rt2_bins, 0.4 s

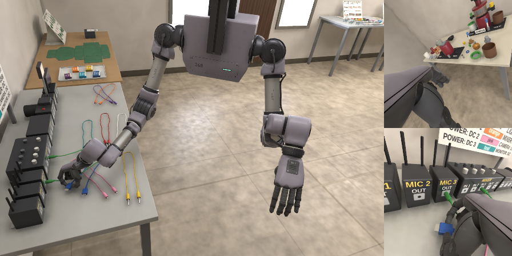R 530 -478 22, 35 1 -94, -14 -99 -6, 8, tips 15 30 108, 22 60 110, 5 45 63, -12 43 56, -28 40 51. L 522 322 262, 0 0 -100, -100 0 0, 96, tips 15 12 123, 26 -106 124, 5 -106 125, -16 -106 122, -40 -102 103. Base. Camera 1148 183 897, -80 -19 -57, -28 96 6

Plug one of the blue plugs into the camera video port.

0 131 129 125 128 128 139 255 128 128 128 128 128 128 128 128 128 128 128 128 128 128 128 128 128 128 128 128 128 0 128 128 128 128 128 128 128 128 128 128 128 128 128 128 128 128 128 128
